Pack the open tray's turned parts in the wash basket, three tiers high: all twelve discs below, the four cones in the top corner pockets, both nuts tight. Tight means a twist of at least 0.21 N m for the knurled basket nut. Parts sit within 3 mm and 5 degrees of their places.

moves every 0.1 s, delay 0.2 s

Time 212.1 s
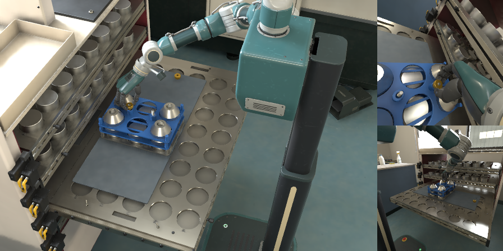C547 R445814568494600497412494453019t514530624i524564625m505563624r490540559l479540554e542739603

R501500496500539500500t506516495i498491497
R501500496501543501500t506514496i498492498m500494498r499501499l500501499
R500499496501548501500
R500499496501555500500t505516496i498490497r499501499
R499500496500559500500r500501499e479535442
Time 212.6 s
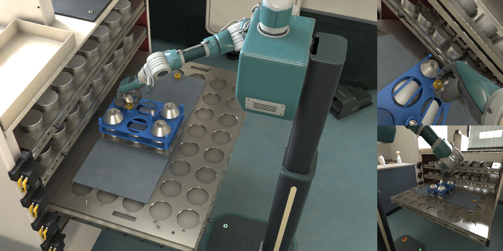C547 R446813568494600500402494518020t514530624i524565625m506564624r490542557l478541551e550753594

R499500497501561500500e468526441
R499500497501561500500t505515496i499491497
R498500498501561500500t505513496i499492498m500495498
R499499498501553500500t502506498i500496499m500498499
R499499498501541499500t500501500i500501500m500501500
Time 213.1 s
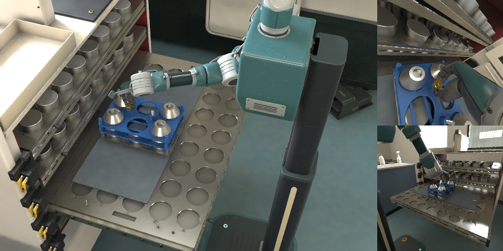C547 R445814567497600504466495594020t515529624i523565625m506563624r490543556l478541551e540768566

R499499498501516499500t500499500i500501500m500501500e483495489
R500498498501490500500t501498500i499502500m500501500
R502498499501466500500t501497500i499502500m500501500
R502497499500450500500t500496500i500504500m500503500
R502498499501442500500t500497500i500502500e543494554
